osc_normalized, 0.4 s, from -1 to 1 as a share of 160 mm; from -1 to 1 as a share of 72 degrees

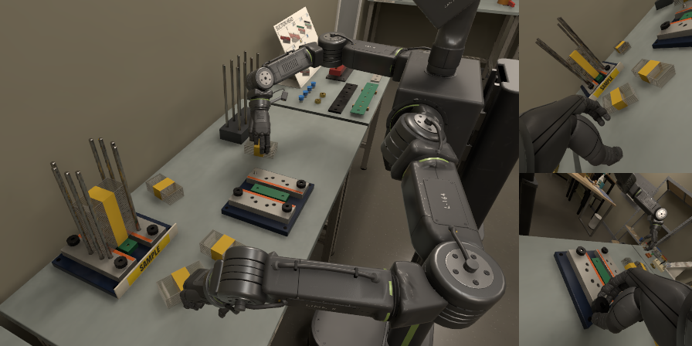R 465 58 97, 0 0 -100, -44 90 0, 20, tips 13 22 105, 21 55 106, 5 54 105, -8 36 47, -18 35 43. L 338 586 101, 0 0 -100, -98 20 0, 43, tips 13 -11 104, 20 -67 105, 5 -67 105, -8 -34 55, -18 -32 50. Base. Camera 103 882 691, 33 -72 -61, -91 -42 1

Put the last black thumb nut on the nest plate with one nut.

[0.003, 0.167, -0.079, 0.000, 0.004, 0.138, 0.87, 0.000, 0.000, 0.000, 0.000, 0.000, 0.000, 0.000, 0.000, 0.000, 0.000, 0.000, 0.000, 0.000, 0.000, 0.000, 0.000, 0.000, 0.000, 0.000, 0.000, 0.000, -0.06, 0.000, 0.000, 0.000, 0.000, 0.000, 0.000, 0.000, 0.000, 0.000, 0.000, 0.000, 0.000, 0.000, 0.000, 0.000, 0.000, 0.000, 0.000]
